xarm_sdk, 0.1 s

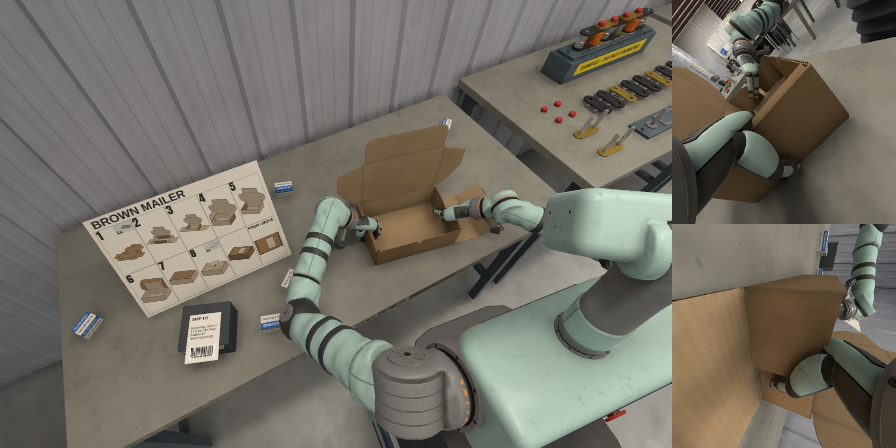R 508 -154 34, 72 -4 -69, 5 100 0, 0, tips 13 34 104, 18 43 106, 3 44 105. L 504 91 18, 0 -9 -100, 7 99 -9, 15, tips 13 -25 104, 18 -52 105, 4 -54 104. Base. Camera 26 354 896, 53 -18 -83, -35 -94 -2
right.set_servo_cartesian([508.1, -153.8, 33.8, 179.8, 46.2, 176.8])
right.set_gripper_position(0)
right.move_thumb(12.9, 33.7, 104.3)
right.move_index(17.8, 43.0, 105.7)
right.move_middle(3.1, 44.0, 105.3)
left.set_servo_cartesian([504.4, 91.2, 18.1, -175.1, 0.2, 176.2])
left.set_gripper_position(161)
left.move_thumb(12.6, -25.4, 104.3)
left.move_index(17.7, -52.5, 104.5)
left.move_middle(3.7, -54.1, 104.4)
base.move(0.0, 0.0, 0.0)

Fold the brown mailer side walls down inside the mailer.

right.set_servo_cartesian([508.7, -153.9, 30.7, 179.7, 46.8, 177.0])
right.move_thumb(17.3, 61.7, 90.0)
right.move_index(14.9, 21.3, 93.9)
right.move_middle(3.6, 38.5, 102.6)
left.set_servo_cartesian([503.9, 92.9, 3.1, -174.9, -0.2, 176.1])
left.set_gripper_position(2)
left.move_thumb(13.3, -32.1, 102.2)
left.move_index(17.6, -51.2, 104.2)
left.move_middle(3.7, -53.9, 104.3)
base.move(0.0, 0.2, 0.0)
